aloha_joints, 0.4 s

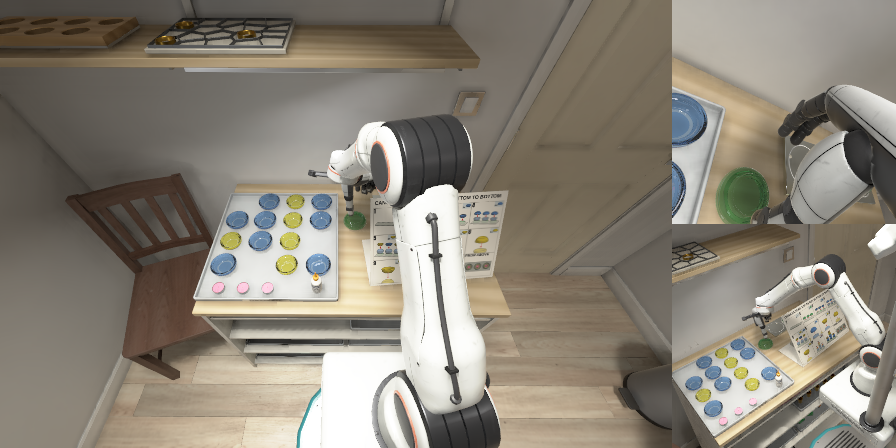R joints -14 35 99 -70 32 75, 733 80 107, -1 -10 -99, 94 -34 3, 104, tips 21 4 177, 34 129 178, 9 129 178, -14 57 93, -31 56 85. Torso joints 586. Base. Head 0 50. Camera 19 157 828, 64 0 -77, 0 -100 0
[-0.239, 0.609, 1.734, -1.218, 0.564, 1.310, 0.76, 0.021, 0.004, 0.177, 0.034, 0.129, 0.178, 0.009, 0.129, 0.178, -0.014, 0.057, 0.093, -0.031, 0.056, 0.085, 0.586, 0.000, 0.000, 0.000, -0.001, 0.881]

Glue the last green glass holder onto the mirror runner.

[-0.268, 0.620, 1.737, -1.221, 0.699, 1.524, 0.76, 0.022, 0.005, 0.177, 0.034, 0.128, 0.178, 0.009, 0.129, 0.178, -0.014, 0.057, 0.094, -0.030, 0.056, 0.084, 0.586, 0.000, 0.000, 0.000, -0.002, 0.881]
